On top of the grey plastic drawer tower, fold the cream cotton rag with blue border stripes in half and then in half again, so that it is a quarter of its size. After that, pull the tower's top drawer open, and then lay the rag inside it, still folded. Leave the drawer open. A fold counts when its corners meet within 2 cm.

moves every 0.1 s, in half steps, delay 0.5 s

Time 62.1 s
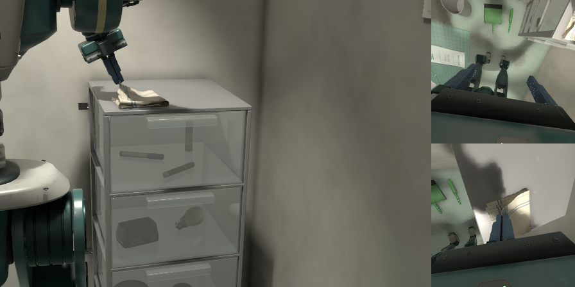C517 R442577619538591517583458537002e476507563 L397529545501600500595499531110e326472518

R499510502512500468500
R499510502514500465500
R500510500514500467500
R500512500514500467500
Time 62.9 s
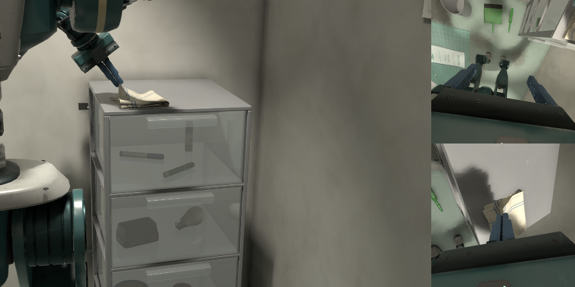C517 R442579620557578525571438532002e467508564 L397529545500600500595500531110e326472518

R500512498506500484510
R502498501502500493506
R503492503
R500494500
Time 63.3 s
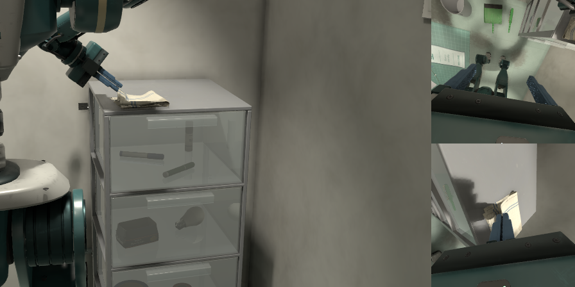C517 R442581620574559533554419524002e456513564 L397529545500600500595500531110e326472518

R488490495
R479486491
R467482486
R465478484499500502505
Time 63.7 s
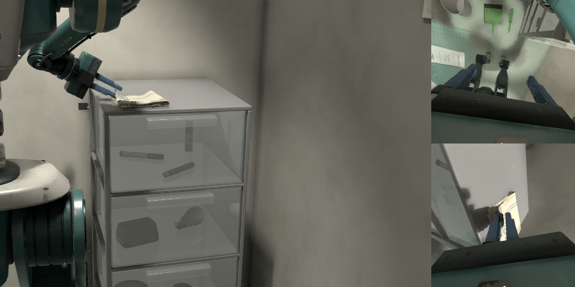C517 R442583620581547536543412519013e450518564 L397529545500600500595500531110e326472518

R477476489493500514500
R493476498488500528504
R502478500488500532500
R503482497486500533500
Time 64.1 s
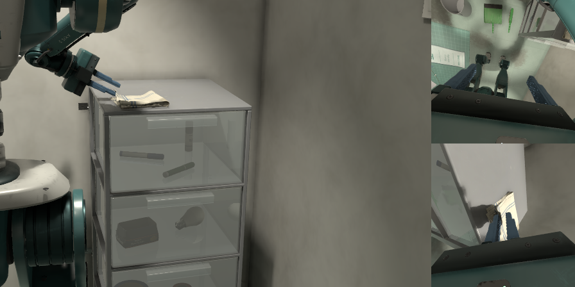C517 R440581619581547536543412519013e449517564 L397529545500600500595500531110e326472518

R505488495486500533500
R509492494486500535505
R512498491486500533500
R514502490486500533503
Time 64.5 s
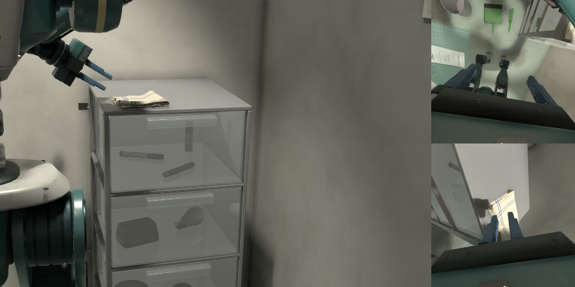C517 R435576617575556534551417523022e452512564 L397529545501600500595499531110e326472518

R514506488486500533500
R514506488486500533503
R515506488484500533500
R515506488484500535500
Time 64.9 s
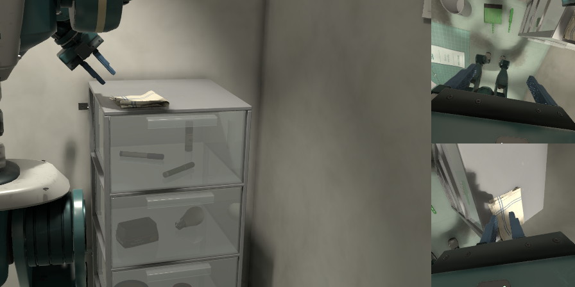C517 R436574616559576527570435531027e465506564 L397529545501600500595499531110e326472518

R515506488486500535500
R515504486486500533505
R515504486486500533500
R514506488487500530500
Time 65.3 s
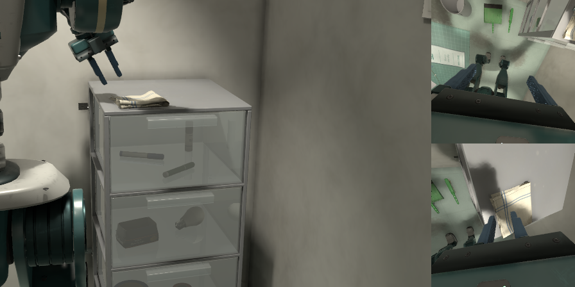C517 R439575613539591518583458537033e478506562 L397529545501600500595499531110e326472518

R509504494492500518500
R504500499498500507500
hold
R500500500
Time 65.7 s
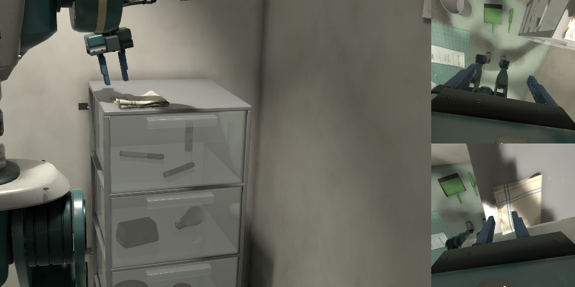C517 R442576610515599506590484541038e490508558 L397529545501600500595499531110e326472518

R498504500500500500496
R492524508501500496500
R486544516502500493500
R489546513502500493500
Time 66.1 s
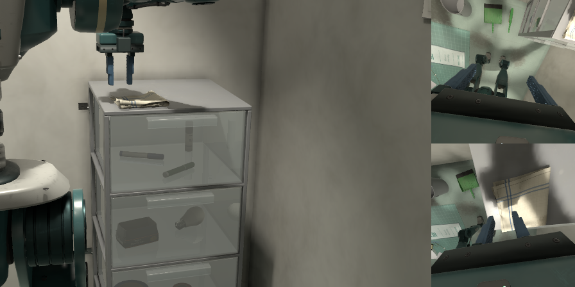C517 R444577609500600500591500541038e496509555 L397529545501600500595499531110e326472518

R496536507
R499526502e491504504
R500522500
R500512500
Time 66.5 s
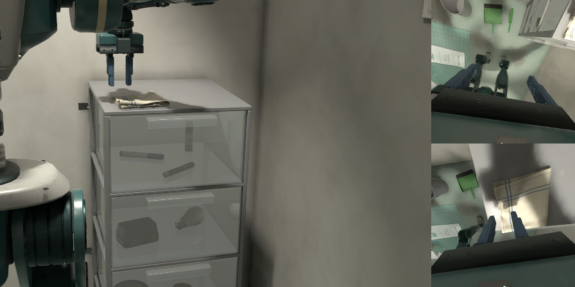C517 R443578609501600501591499541034e494510556 L397529545500600500595500531110e326472518

hold
hold
hold
R504500501499500502500
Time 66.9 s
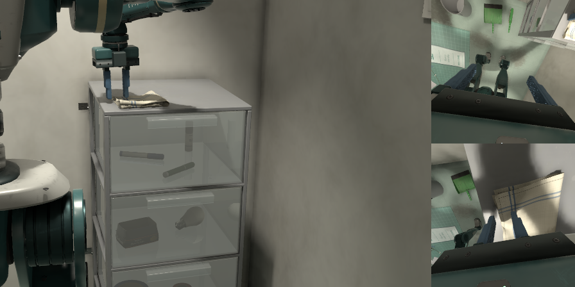C517 R442587611504600501591496541034e490513558 L397529545500600500595500531110e326472518

R507502502499500504491
R509502504499502504500
R507500504499500502487
R507500504
R507500502500500500492
